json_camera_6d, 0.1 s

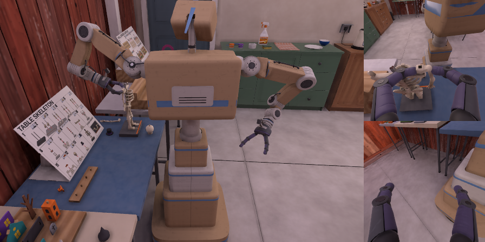R 375 144 1260, -55 78 -29, -62 -16 76, 126, tips 0 -74 146, 0 74 147. L -332 -173 1374, 89 41 19, -6 53 -84, 26, tips 0 21 129, 0 -21 130. Base. Camera 881, -1 -85 -53
{"right": {"position": [0.375, 0.144, 1.260], "rotation": [-0.550, -0.603, -0.578, -0.624, -0.162, 0.764], "gripper": 0.126, "thumb": [0.000, -0.074, 0.146], "index": [0.000, 0.074, 0.147]}, "left": {"position": [-0.332, -0.173, 1.374], "rotation": [0.445, -0.743, -0.499, -0.059, 0.532, -0.845], "gripper": 0.026, "thumb": [0.000, 0.021, 0.129], "index": [0.000, -0.021, 0.130]}, "base": [0.000, 0.000, 0.000]}

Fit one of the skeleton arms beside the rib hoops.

{"right": {"position": [0.375, 0.144, 1.260], "rotation": [-0.549, -0.604, -0.577, -0.625, -0.162, 0.764], "gripper": 0.126, "thumb": [0.000, -0.074, 0.146], "index": [0.000, 0.074, 0.147]}, "left": {"position": [-0.332, -0.170, 1.377], "rotation": [0.449, -0.741, -0.499, -0.059, 0.533, -0.844], "gripper": 0.011, "thumb": [0.000, 0.018, 0.127], "index": [0.000, -0.016, 0.128]}, "base": [0.000, 0.000, 0.000]}
